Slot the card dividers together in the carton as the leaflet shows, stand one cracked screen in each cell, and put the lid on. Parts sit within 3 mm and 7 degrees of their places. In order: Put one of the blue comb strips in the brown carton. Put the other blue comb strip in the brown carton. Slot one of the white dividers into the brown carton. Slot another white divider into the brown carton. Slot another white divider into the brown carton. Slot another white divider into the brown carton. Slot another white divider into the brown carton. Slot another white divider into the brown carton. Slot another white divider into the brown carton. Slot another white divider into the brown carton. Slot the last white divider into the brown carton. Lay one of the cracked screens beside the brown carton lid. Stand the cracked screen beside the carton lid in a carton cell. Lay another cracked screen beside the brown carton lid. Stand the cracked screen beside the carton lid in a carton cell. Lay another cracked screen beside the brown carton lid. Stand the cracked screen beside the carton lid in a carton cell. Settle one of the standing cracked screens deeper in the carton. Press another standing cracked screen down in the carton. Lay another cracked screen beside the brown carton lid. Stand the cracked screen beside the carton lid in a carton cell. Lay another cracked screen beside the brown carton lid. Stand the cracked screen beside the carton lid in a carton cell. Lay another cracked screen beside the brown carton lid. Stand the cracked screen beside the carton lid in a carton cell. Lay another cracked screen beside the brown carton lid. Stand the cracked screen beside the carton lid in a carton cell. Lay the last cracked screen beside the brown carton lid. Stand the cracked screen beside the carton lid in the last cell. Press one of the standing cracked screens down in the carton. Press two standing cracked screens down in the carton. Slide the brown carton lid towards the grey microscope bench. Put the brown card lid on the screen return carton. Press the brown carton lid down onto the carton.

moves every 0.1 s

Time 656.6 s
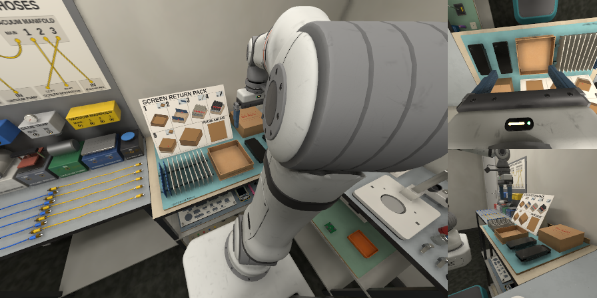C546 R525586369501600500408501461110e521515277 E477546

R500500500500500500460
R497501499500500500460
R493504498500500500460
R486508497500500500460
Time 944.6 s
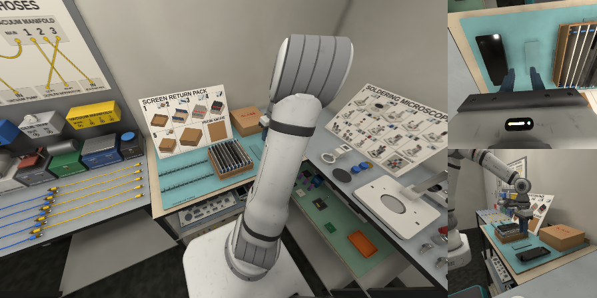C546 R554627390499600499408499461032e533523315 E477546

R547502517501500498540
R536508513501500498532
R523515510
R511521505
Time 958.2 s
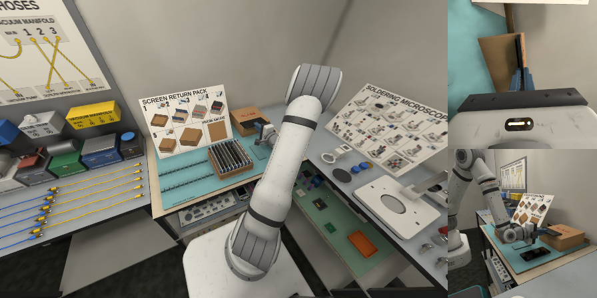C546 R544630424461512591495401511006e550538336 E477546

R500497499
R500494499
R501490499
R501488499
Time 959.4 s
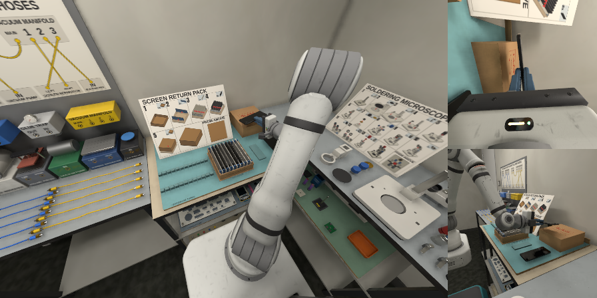C546 R541617419453521586482403514006e544528322 E477546

R489498487495489488500
R490498486495489487500
R489499486495489487500
R489498486495488487500
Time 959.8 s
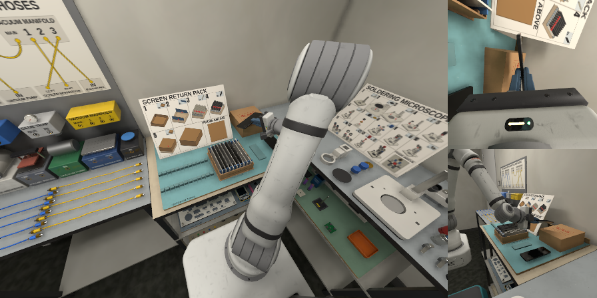C546 R536616412445538574460410517006e541524316 E477546

R490499486494488487500
R490498486494488487500
R490498486495489487500
R491498486495489487500
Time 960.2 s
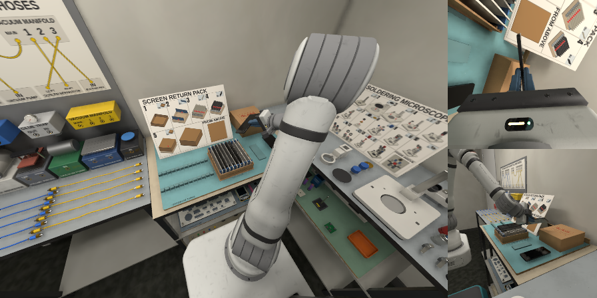C546 R533616407443552563443419516006e537522310 E477546

R491498486495489488500
R491498486494488488500
R491498486494488487500
R491498486495489487500
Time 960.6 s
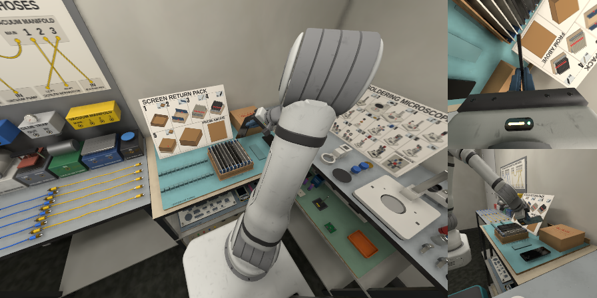C546 R529615401445569547426434510006e533519305 E477546

R491498485495489487500
R492498485495489487500
R493497486495488487500
R492497486495488488500
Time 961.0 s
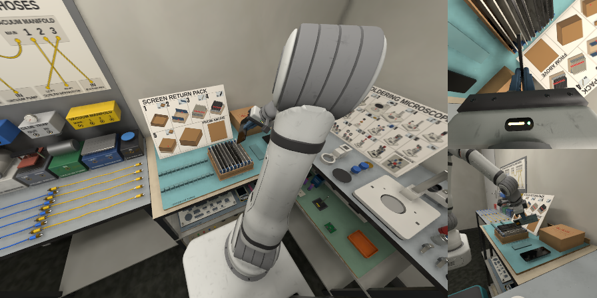C546 R526614395452581534414449501006e529518301 E477546

R493498486494489488500
R493498486494489487500
R493497486495489487500
R493497486495488487500
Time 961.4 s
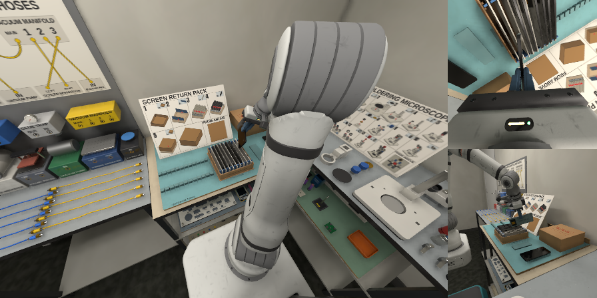C546 R523613389464591521407465490006e526517297 E477546

R493497486495488487500
R493497486494489487500
R493496486494489487500
R494496487495489488500
